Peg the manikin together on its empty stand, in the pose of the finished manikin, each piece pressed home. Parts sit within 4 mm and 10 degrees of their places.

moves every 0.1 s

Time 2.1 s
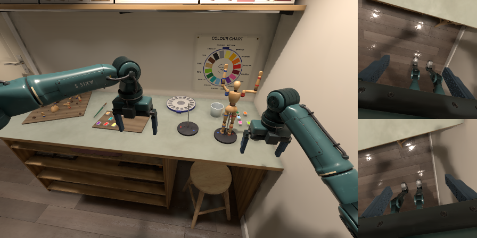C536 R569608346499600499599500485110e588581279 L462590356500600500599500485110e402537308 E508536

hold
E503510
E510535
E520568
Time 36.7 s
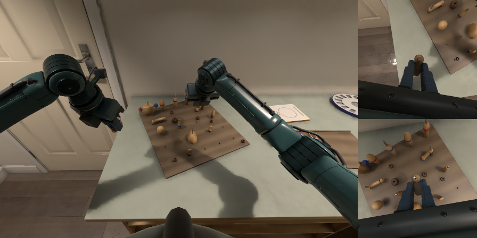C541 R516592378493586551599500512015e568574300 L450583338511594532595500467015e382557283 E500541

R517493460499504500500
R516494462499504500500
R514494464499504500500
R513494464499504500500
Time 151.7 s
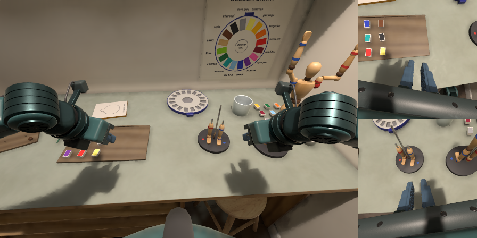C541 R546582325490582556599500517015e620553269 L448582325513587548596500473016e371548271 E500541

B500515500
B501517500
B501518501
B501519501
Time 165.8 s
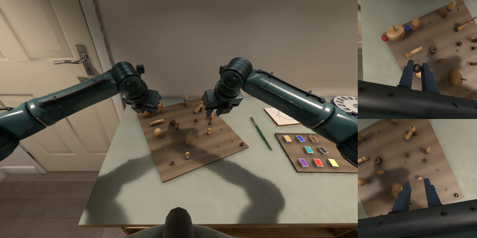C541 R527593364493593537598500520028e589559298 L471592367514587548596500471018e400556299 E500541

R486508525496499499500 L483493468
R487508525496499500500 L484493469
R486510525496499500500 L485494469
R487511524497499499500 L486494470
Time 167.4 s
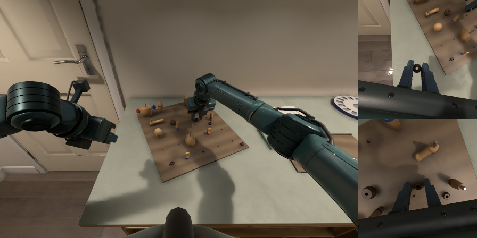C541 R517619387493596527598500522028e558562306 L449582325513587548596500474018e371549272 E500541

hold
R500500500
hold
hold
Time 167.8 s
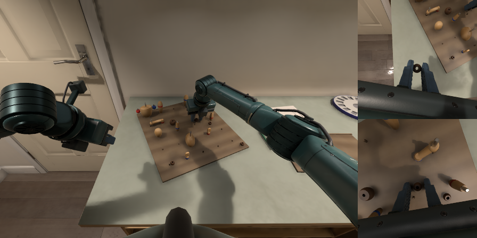C541 R517620387493596527598500522028e558562306 L448582324513587547596500474018e371548271 E500541

R500500499
R501500499
R501502499
R501503499
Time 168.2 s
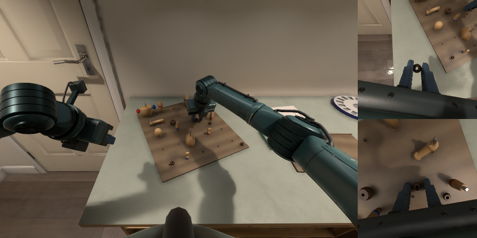C541 R517620387493596527598501522028e559562306 L448582324513587548596500474018e371548271 E500541

hold
hold
R500500500
R500500500500500500472
hold
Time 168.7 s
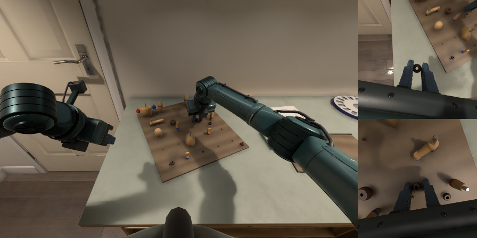C541 R517621387493596528598500522020e559563306 L448582324513587548596500474018e371548271 E500541

hold
hold
hold
hold
R500492500
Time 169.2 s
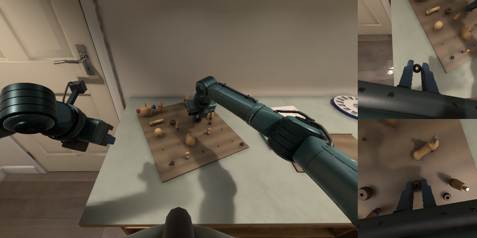C541 R517620387493596527598500522017e559563306 L448582324513587547596500474018e371548271 E500541

R500483500
R500477501e504487503
R500477500
R499476500
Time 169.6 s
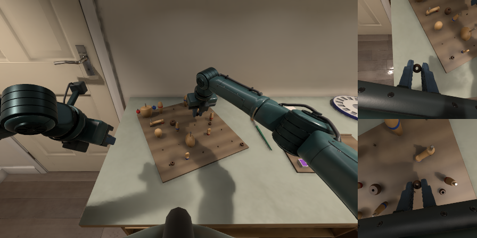C541 R517613387493596528598500522017e561559307 L448582324513587548596500474018e371549271 E500541

R499476499
R500473498
R502474494
R505476487
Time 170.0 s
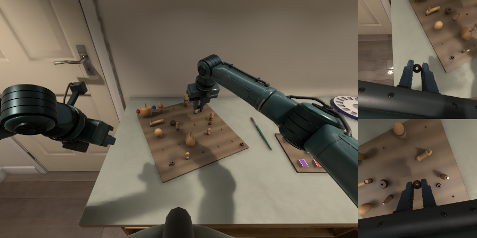C541 R517602386493596528598501522017e563555308 L448582324513587547596500474018e371549271 E500541

R507479481
R510484475
R512488472499499500500
R513491469e531501490
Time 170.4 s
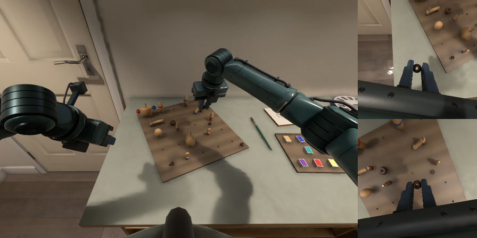C541 R521594374493596528597500523017e574556305 L448582324513587547596500474018e371549271 E500541

R513491467e531500489
R513492466
R514492466499499500500
R515491466
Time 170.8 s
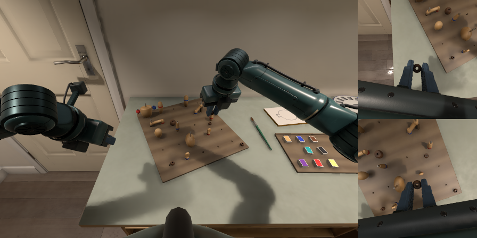C541 R527590360493596528597501523017e587556300 L448582324513587547596500474018e371549271 E500541

R514491467
R514492468
R513493468499499500500
R513493470
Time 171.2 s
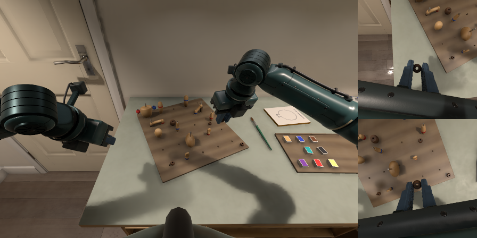C541 R533587347493596527597501524017e597556294 L448582324513587547596500474018e371549271 E500541

R513494471
R512495473
R511496474
R510497476e516495487
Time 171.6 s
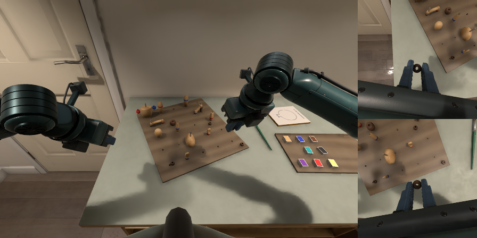C541 R538584335492596527597501524017e604556288 L448582324513587547596500474018e371549271 E500541

R510497477500499500500
R509495479
R509494480
R508495481
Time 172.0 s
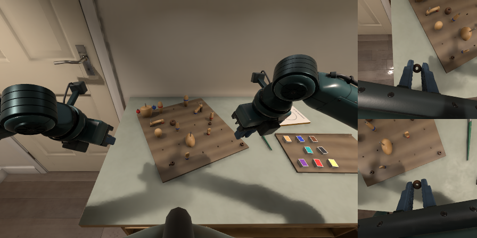C541 R541582326492596527597501525017e610554282 L448582324513587547596500474018e371549271 E500541

R507496483
R505497489
hold
hold
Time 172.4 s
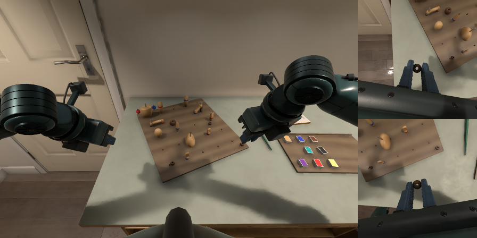C541 R543581322492596527597501525017e613553279 L448582324513587548596500474018e371549271 E500541

hold
hold
B500498500
B500497500
L500500500 B500495500
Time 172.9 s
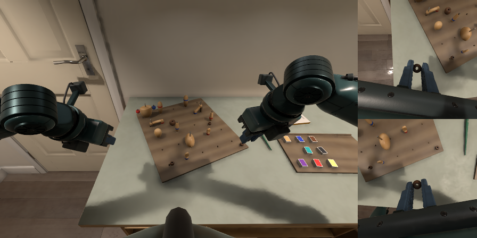C541 R543581323492596527597501525017e613553280 L448582324513587548596500474018e371549271 E500541

B500493499
B499491499
B499490499
B499488500
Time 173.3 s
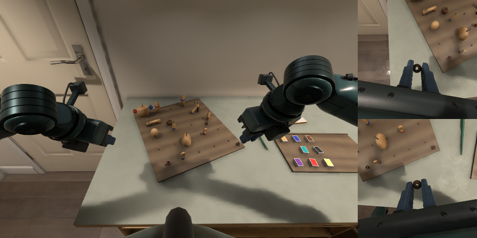C541 R543581323492596527597501525017e613553280 L448582324513587548596500474018e371549271 E500541

B500486499
B500485499
B499484499
B499482499
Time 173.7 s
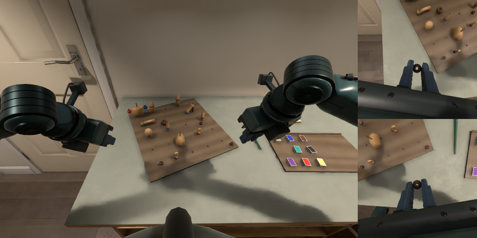C541 R543581323492596527597501525017e613553279 L448582324513587547596500474018e371549270 E500541

B499480499
B499478498
B499477498
B499475498
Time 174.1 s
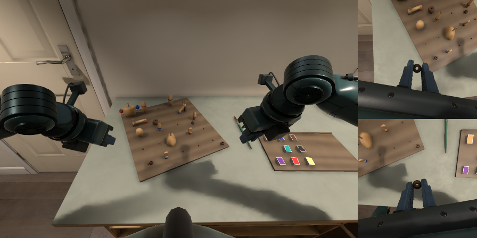C541 R543581323492596527597501525017e613553280 L448582324513587547596500474018e371549271 E500541

B499474499
B499473499
B499472498
B499470498
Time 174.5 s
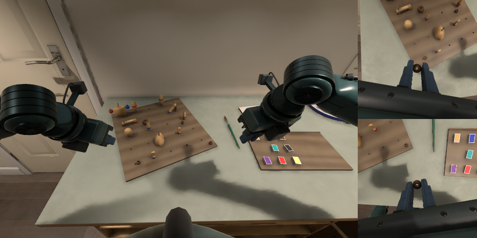C541 R543581323492596527597501525017e613553280 L448582324513587548596500474018e371549271 E500541

B498469498
B498468498
B499467497
B499465498
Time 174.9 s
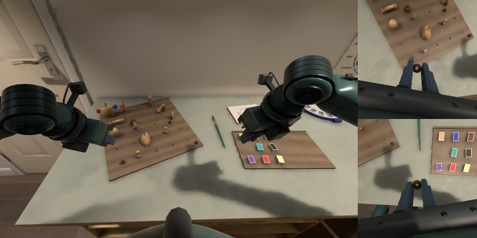C541 R543581323492596527597501525017e613553280 L448582324513587548596500474018e371549271 E500541

B498464498
B498464498
B498463497
B499462497
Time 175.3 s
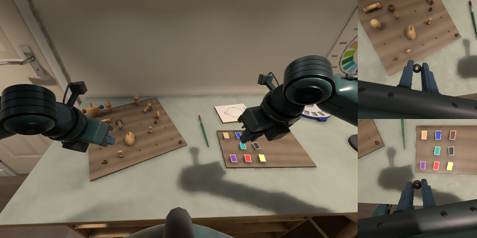C541 R543581323492596527597501525017e613553280 L448582324513587548596500474018e371549271 E500541

B499461497
B498461498
B498460498
B498459497
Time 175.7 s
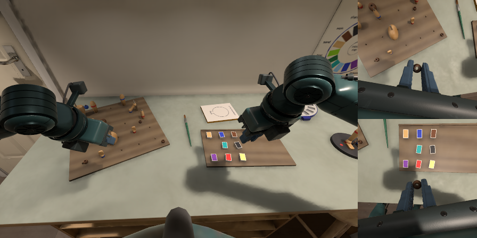C541 R543581323492596527597501525017e613553280 L448582324513587548596500474018e371549271 E500541

B498459497
B498459497
B498458498
B498458497
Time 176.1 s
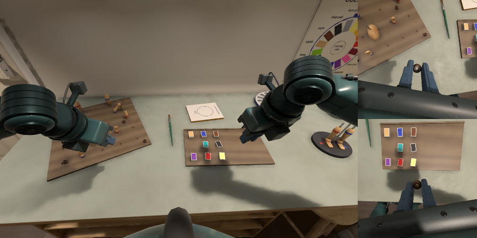C541 R543581323492596527597501525017e613553280 L448582324513587548596500474018e371549271 E500541

B498457497
B498457497
B498457498
B499458497
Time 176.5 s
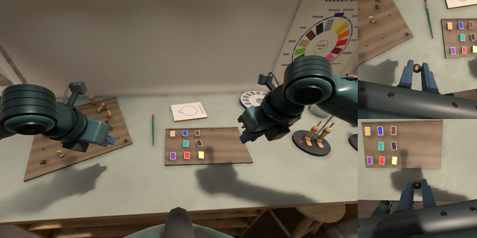C541 R543581323492596527597501525017e613553280 L448582324513587548596500474018e371549271 E500541

B499458497
B498458497
B498458498
B498458497
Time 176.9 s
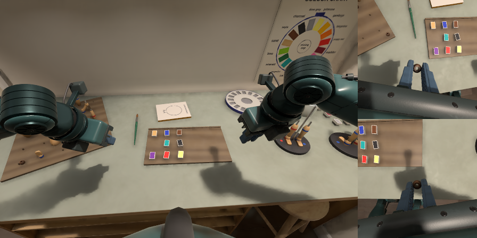C541 R543581323492596527597501525017e613553280 L448582324513587548596500474018e371549271 E500541

B498459497
B498459497
B498460498
B498460498
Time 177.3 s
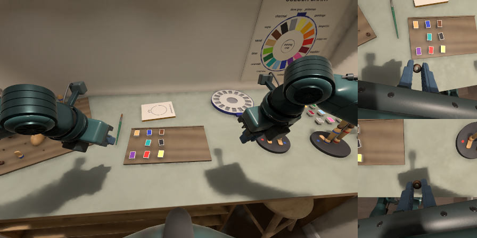C541 R543581323492596527597501525017e613553280 L448582324513587548596500474018e371549271 E500541

B498461497
B499461497
B499462497
B498463498
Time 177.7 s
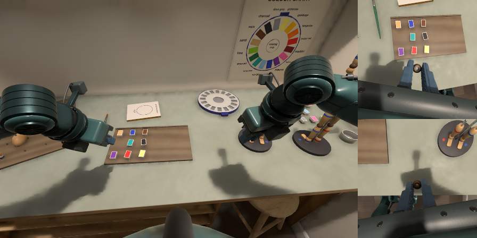C541 R543581323492596527597501525017e613553279 L448582324513587548596500474018e371549271 E500541

B498464498
B498465498
B499466498
B499467498
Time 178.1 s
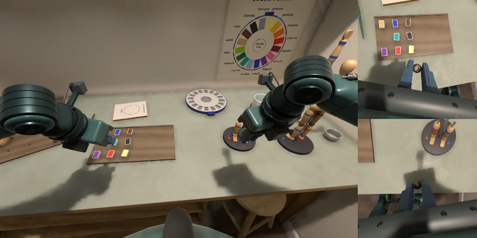C541 R543581323492596527597501525017e613553279 L448582324513587548596500474018e371549271 E500541

B499469498
B498470498
B498471498
B499472498
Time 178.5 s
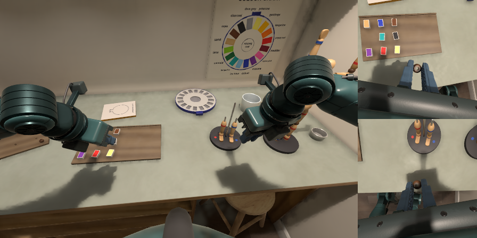C541 R543581323492596527597501525017e613553280 L448582324513587548596500474018e371549271 E500541

B499473498
B499475498
B499476498
B499478499
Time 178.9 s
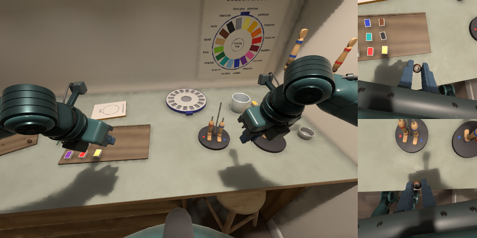C541 R543581323492596527597501525017e613553280 L448582324513587548596500474018e371549271 E500541

B499479499
B499481499
B499482499
B499484499
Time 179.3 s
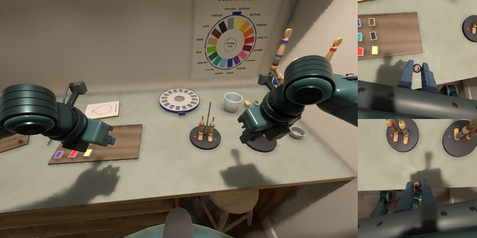C541 R543581323492596527597501525017e613553280 L448582324513587548596500474018e371549271 E500541

B500485499
B500487499
B500489499
B499491499
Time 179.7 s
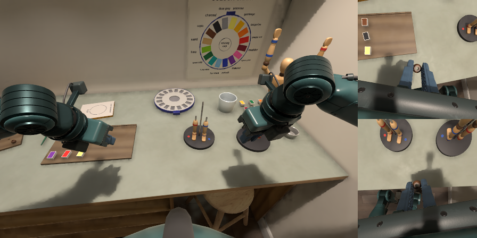C541 R543581323492596527597501525017e613553279 L448582324513587547596500474018e371549271 E500541

B499492499
B500494500
B500496500
B500498500
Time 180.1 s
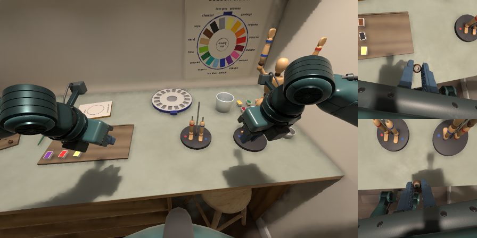C541 R543581323492596527597501525017e613553279 L448582324513587547596500474018e371549271 E500541

hold
hold
hold
R497501506500497500500
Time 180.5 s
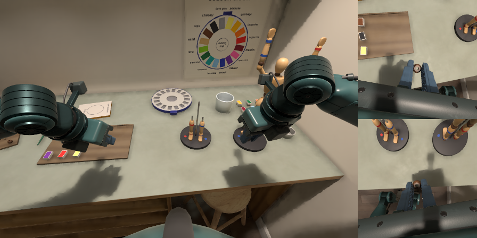C541 R543581323492596527597501526017e613553280 L448582324513587548596500474018e371549271 E500541

R493502511500495500500
R491503515500493500500
R491503516500492500500
R491502517501492500500
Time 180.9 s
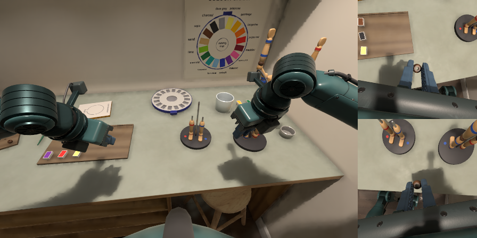C541 R539583329489596526593501536017e610554283 L448582324513587548596500474018e371549271 E500541

R490502519501492500500
R489503521500491500500
R488504522500489500500
R487505523500489500500
